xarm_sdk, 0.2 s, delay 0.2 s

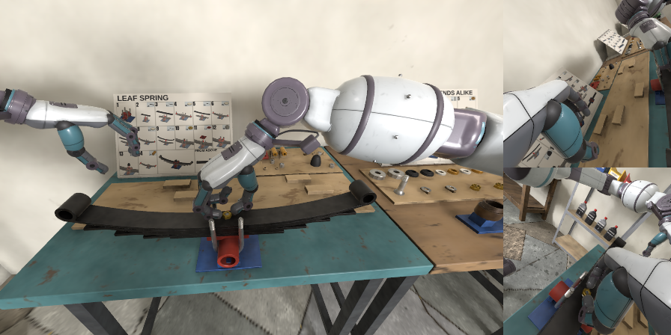R 576 28 98, -2 7 -100, -27 96 7, 6, tips 24 39 133, 27 77 136, 9 55 92. L 719 298 169, 17 -20 -97, -63 73 -26, 57, tips 21 -19 153, 30 -97 155, 6 -96 155. Base. Head -4 31. Camera 269 -6 398, 85 -6 -52, -7 -100 0
right.set_servo_cartesian([576.5, 27.6, 98.3, 176.0, -0.2, -164.4])
right.set_gripper_position(45)
right.move_thumb(24.1, 39.2, 133.1)
right.move_index(26.6, 77.2, 135.7)
right.move_middle(8.8, 54.5, 92.3)
left.set_servo_cartesian([719.1, 298.4, 169.4, -164.8, 0.0, -139.3])
left.set_gripper_position(407)
left.move_thumb(21.3, -19.0, 152.9)
left.move_index(29.9, -96.7, 154.8)
left.move_middle(5.8, -96.1, 154.7)
base.move(0.0, 0.0, 0.0)
head.move(-4.0, 31.0)

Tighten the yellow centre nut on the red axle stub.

right.set_servo_cartesian([575.8, 27.2, 98.6, 176.0, -0.3, -164.4])
right.set_gripper_position(23)
right.move_thumb(24.1, 42.2, 133.1)
right.move_index(26.6, 73.3, 135.7)
right.move_middle(8.9, 54.6, 92.3)
left.set_servo_cartesian([718.5, 298.0, 169.5, -164.8, 0.0, -139.3])
left.set_gripper_position(405)
left.move_thumb(21.3, -19.3, 152.8)
left.move_index(29.8, -96.6, 154.8)
left.move_middle(5.8, -96.0, 154.7)
base.move(-0.2, 0.0, 0.0)
